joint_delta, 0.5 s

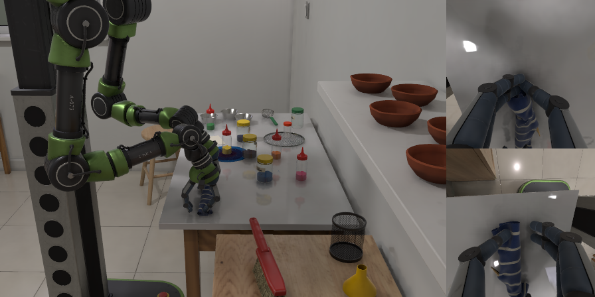R joints -32 -18 118 -13 -74 -152, 332 -79 23, -19 -2 -98, -98 -8 19, 31, tips 0 -25 145, 12 23 147, -12 23 147. L joints -28 -26 122 -19 -60 -150, 338 117 18, 0 0 -100, 100 -5 0, 0, tips 0 8 145, 12 -2 146, -12 -5 147. Torso joints 618. Base. Camera 507 -1347 728, -7 93 -37, 100 7 -1

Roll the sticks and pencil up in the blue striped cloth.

R501501497501500499502t500498501i500500500m500500500 L500501498499500501500t500496498i500501499m500504498 B500500500
